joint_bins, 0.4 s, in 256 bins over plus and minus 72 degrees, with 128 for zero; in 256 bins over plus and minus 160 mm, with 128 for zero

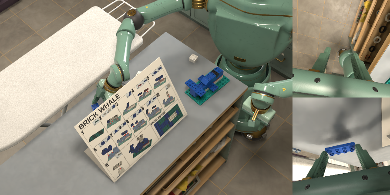R joints 99 49 -84 70 76 -85 -88, 719 -460 885, 48 -39 -79, 64 77 1, 63. L joints 124 33 -108 94 136 -99 71, 554 165 915, -1 1 -100, -29 -96 0, 48. Torso joints 199. Base. Camera 1314 177 2179, -46 -30 -83, -43 90 -8

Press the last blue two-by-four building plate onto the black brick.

124 157 129 178 129 124 135 122 128 128 128 128 128 128 128 112 128 128 128 128
